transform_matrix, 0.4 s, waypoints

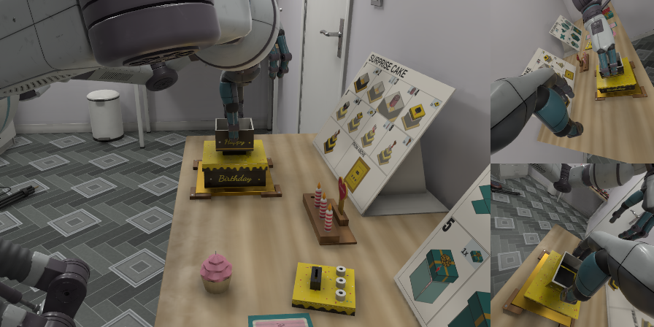R 600 32 916, 0 0 -100, 10 99 0, 81, tips 22 6 153, 30 108 155, 6 108 155. L 716 240 1003, 0 0 -100, -37 93 0, 68, tips 22 -14 153, 30 -102 155, 6 -102 154. Base. Camera 487 -912 1239, 14 91 -40, 99 -15 0
right matrix: -0.995 0.100 0.000 0.600 0.100 0.995 -0.001 0.032 0.000 -0.001 -1.000 0.916; gripper: 0.081; thumb: 0.022 0.006 0.153; index: 0.030 0.108 0.155; middle: 0.006 0.108 0.155
left matrix: -0.928 -0.374 0.002 0.716 -0.374 0.928 -0.003 0.240 -0.001 -0.004 -1.000 1.003; gripper: 0.068; thumb: 0.022 -0.014 0.153; index: 0.030 -0.102 0.155; middle: 0.006 -0.102 0.154
base: 0.000 0.000 0.000

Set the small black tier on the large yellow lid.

right matrix: -0.995 0.100 0.000 0.600 0.100 0.995 -0.001 0.033 0.000 -0.001 -1.000 0.914; gripper: 0.066; thumb: 0.022 0.018 0.154; index: 0.030 0.099 0.155; middle: 0.006 0.104 0.154
left thumb: 0.021 -0.014 0.153
